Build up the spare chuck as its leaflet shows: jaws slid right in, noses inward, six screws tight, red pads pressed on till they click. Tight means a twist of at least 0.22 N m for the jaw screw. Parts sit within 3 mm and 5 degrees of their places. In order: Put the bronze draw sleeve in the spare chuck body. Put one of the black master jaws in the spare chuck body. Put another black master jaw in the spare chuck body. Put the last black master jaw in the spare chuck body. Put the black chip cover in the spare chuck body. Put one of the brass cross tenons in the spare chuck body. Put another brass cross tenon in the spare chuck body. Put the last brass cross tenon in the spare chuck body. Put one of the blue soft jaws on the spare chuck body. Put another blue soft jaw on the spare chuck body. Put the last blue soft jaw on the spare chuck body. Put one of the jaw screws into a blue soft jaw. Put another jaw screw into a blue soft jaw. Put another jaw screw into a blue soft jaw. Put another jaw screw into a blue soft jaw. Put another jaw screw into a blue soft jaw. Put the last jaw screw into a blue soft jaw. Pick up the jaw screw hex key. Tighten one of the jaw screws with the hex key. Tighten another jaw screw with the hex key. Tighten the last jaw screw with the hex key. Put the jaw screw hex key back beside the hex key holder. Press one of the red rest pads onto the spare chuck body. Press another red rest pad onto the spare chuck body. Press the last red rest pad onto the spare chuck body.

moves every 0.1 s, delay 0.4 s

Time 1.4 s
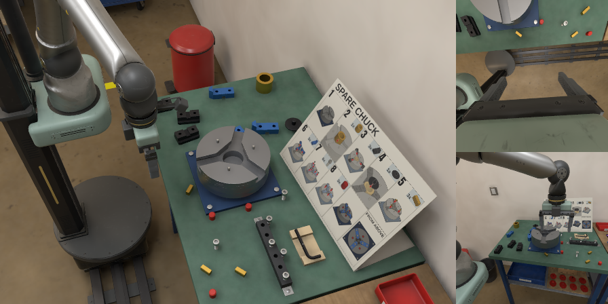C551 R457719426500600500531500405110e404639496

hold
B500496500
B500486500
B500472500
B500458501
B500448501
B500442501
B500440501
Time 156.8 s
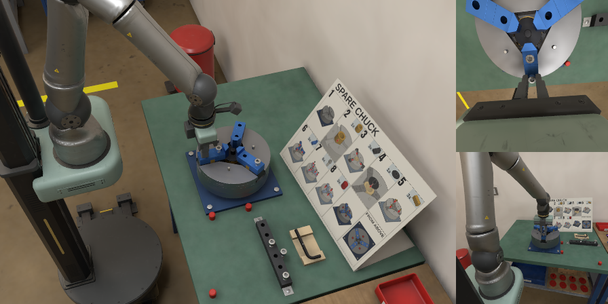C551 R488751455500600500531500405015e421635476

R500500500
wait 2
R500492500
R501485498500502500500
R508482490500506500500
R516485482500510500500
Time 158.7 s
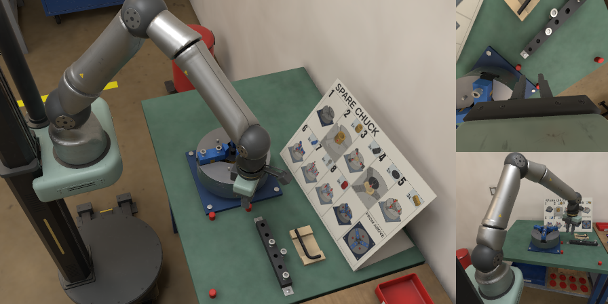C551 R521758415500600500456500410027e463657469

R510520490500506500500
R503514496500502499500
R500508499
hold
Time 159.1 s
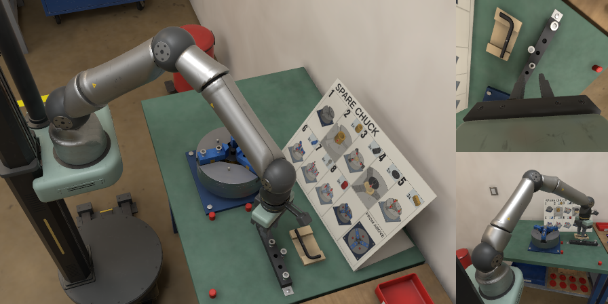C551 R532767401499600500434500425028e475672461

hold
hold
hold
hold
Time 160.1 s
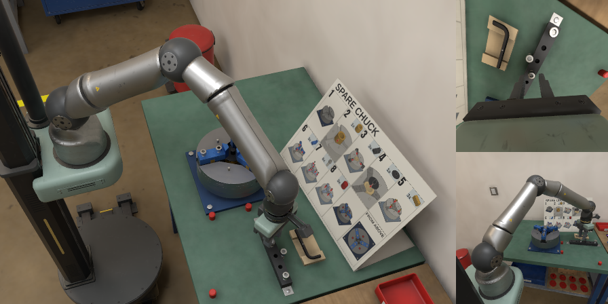C551 R533772400500600500433500426028e477675460

R500502500
hold
R500499500500500500472
hold
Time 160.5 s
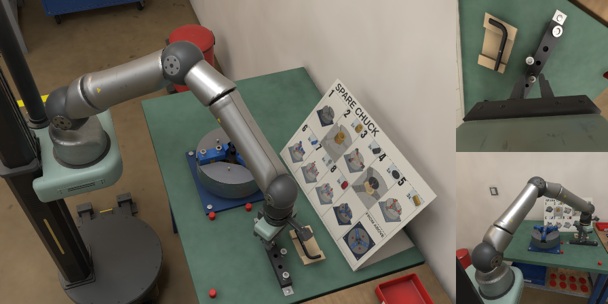C551 R533776401500600500433500426028e478676459

hold
hold
hold
hold
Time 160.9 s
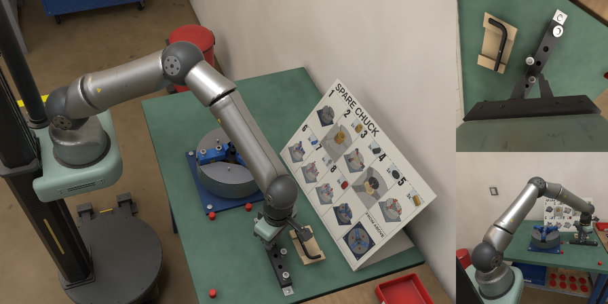C551 R533775400500600500433500426015e478676459

R500492500
R500481501
R499463502
R498450506
R494447519
R489452533e477469528
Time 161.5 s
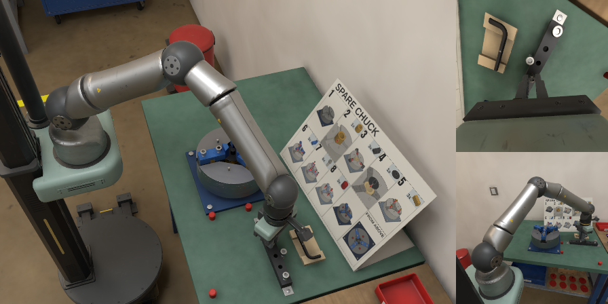C551 R533774400500600500433500426013e477676460

R485464546
R483477554
R481485558
R480487560
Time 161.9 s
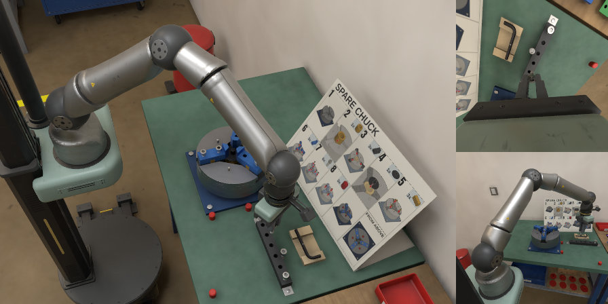C551 R532752406500600500433500426013e468662468

R481488557
R483489553
R486497544
R490506533
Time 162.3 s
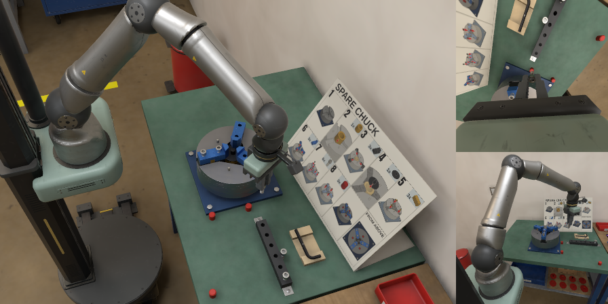C551 R524742430501600500433500426013e453650482

R495512518
R498513507
R499509501
hold
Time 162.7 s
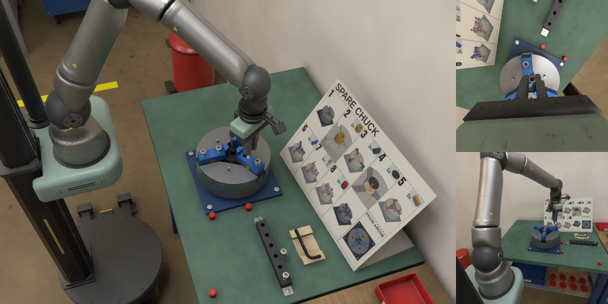C551 R517739452500600500433500426013e442644488

hold
hold
hold
hold
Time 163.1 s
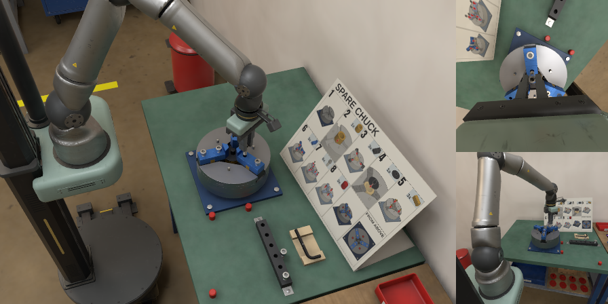C551 R516744455500600500433500426013e443644489

hold
R500501501
R500503501e502502505
R500505501
R500506501
R500506500
R500505500
R500505500
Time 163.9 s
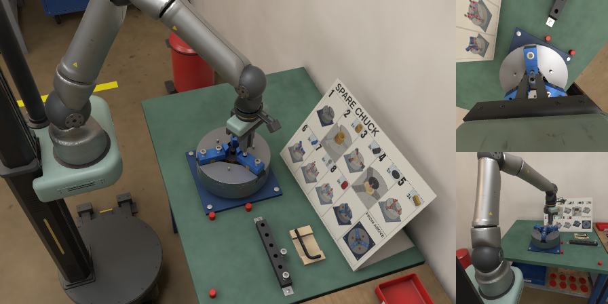C551 R516745455500600500433500426013e444645490

R499506500
R500506500
R500505500
R500505499
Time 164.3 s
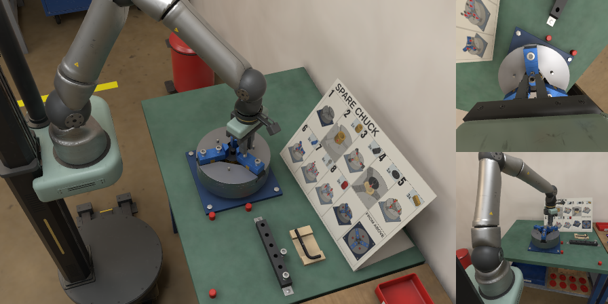C551 R516747455500600500433500426013e445646491

R500505499
R500504500
hold
hold
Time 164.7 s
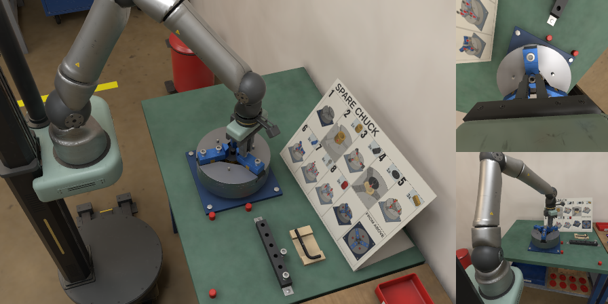C551 R516750455500600500433500426013e446646491

R500502501500500500510
R500502501500500500509
hold
hold
R500499500
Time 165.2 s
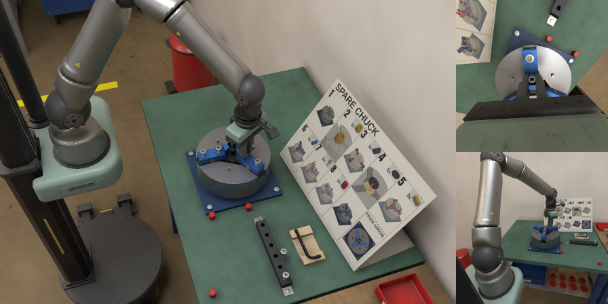C551 R516751455500600500433500426013e447646491

hold
hold
hold
hold
hold
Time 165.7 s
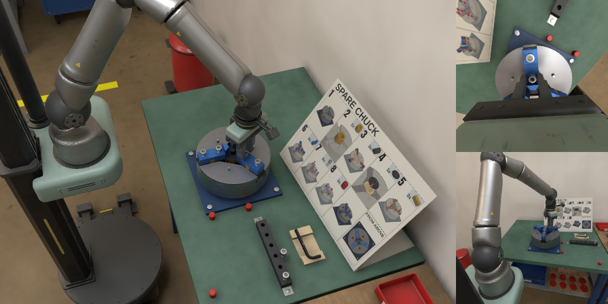C551 R516751455500600500433500426022e447647491

R500491500
R501482497
R506482485
R512488472
R517500459
R520511451500500500503
R523517445
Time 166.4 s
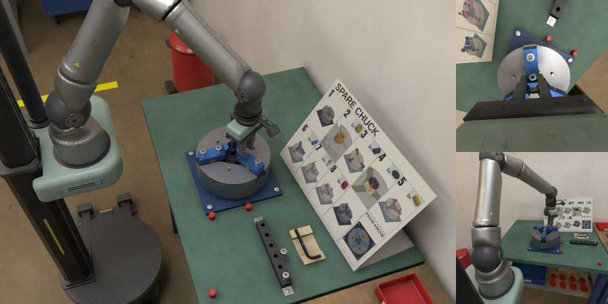C551 R516746454500600500433500426022e445646489

R524518442
R524518442
R524518442e533535466
R523519444
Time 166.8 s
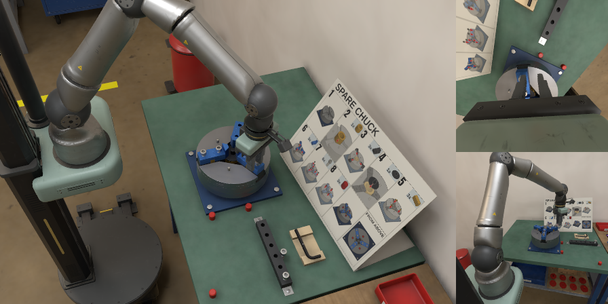C551 R523746438500600500433500426025e454650483

R521522449499500499503
R516529461
R511535476
R506530488
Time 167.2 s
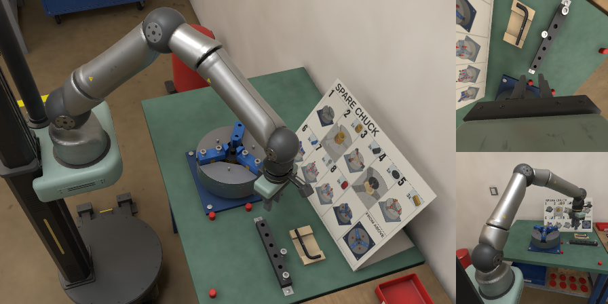C551 R534755409499600500433500426025e473669464

R502519496
R500509500
R500503501500500500500
hold
